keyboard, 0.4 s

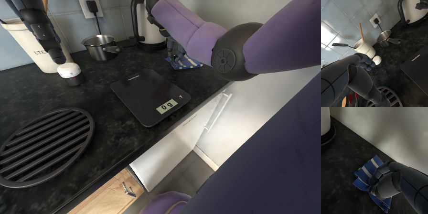R 60 229 494, -9 100 -4, 92 10 39, 2, tips 17 32 105, 26 50 106, 7 50 106. L -179 71 201, 0 100 0, 64 0 -77, 83, tips 17 11 104, 26 -92 107, 7 -92 107. Head -40 48. Camera 248, 0 74 67, 100 0 0

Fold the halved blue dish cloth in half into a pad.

R> a6 r17 w8 i3 q2 l6 z8 thumb 0 -5 0 index 0 3 0 middle 0 4 0
